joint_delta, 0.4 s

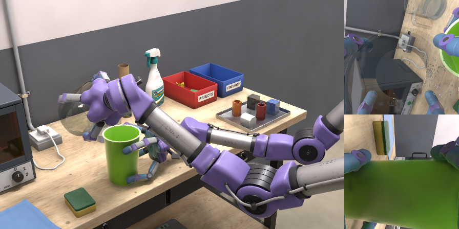R joints 28 -4 66 94 -57 -21, 814 -12 986, 64 77 -6, 57 -42 71, 142, tips 0 -80 179, 82 -6 179, -5 82 179, -74 5 179. L joints 49 -10 74 47 -82 58, 879 31 1170, 71 -52 -47, -70 -59 -40, 148, tips 0 83 178, 74 -3 178, 2 -85 179, -83 0 179. Camera 260 1030 1709, 30 -84 -44, -94 -33 -1

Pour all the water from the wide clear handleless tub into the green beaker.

R478513539503489522527t500490500i511505500m505512500r482496500 L554513488477352734485t500475499i468503496m496543495r540500495
